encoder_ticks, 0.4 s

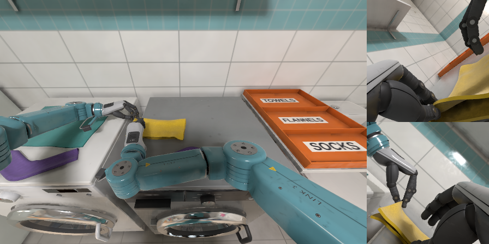R joints 83 -13 -94 88 -12 -96 91, 551 169 43, 69 7 -72, 72 7 69, 37, tips 14 21 125, 21 73 125, 4 73 126. L joints 100 41 -112 46 13 65 77, 672 226 34, 18 -65 -74, -30 68 -67, 0, tips 15 -39 125, 21 -51 126, 3 -49 125. Torso joints 181. Base. Head 0 40. Camera 210 0 393, 76 0 -65, 0 -100 0
2988,1901,978,3053,1910,954,3078,37,14,21,125,21,73,125,4,73,126,3181,2509,773,2571,2192,2785,2920,0,15,-39,125,21,-51,126,3,-49,125,181,0,0,2048,2048,2505

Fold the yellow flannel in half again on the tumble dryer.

2988,1901,978,3053,1911,954,3078,37,15,21,125,22,73,125,4,73,125,3182,2499,749,2556,2215,2768,3080,0,20,-76,107,18,-27,113,5,-39,119,181,0,0,2048,2049,2505
